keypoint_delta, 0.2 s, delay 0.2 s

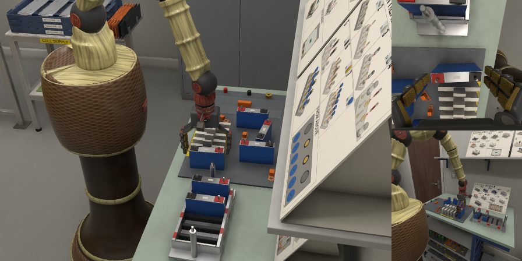R -10 1057 1302, -1 100 0, -99 -1 16, 132. Base. Camera 1136, -3 59 80, 100 4 0

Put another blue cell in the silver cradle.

R500500500478500503523500496
